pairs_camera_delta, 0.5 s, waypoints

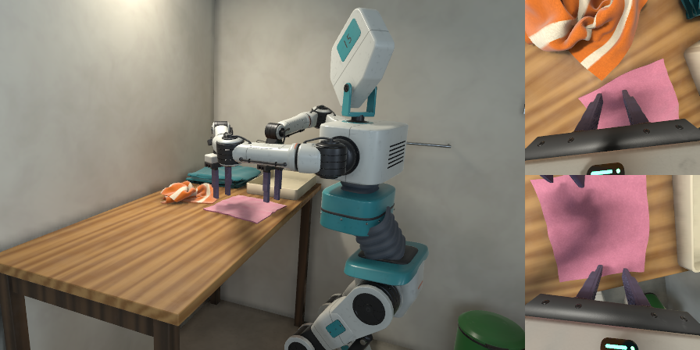R 36 89 1533, -4 97 22, 71 -13 69, 47. L -161 74 1572, -1 96 28, 72 -19 66, 47. Base. Camera 1290, 4 -97 -23

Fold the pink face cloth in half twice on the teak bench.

R: position x=-4 y=+17 z=-28 rotation rx=+1.3 ry=-14.5 rz=-3.3 grip=-4 | L: position x=+2 y=+3 z=+31 rotation rx=-0.5 ry=-14.9 rz=-4.4 grip=-4
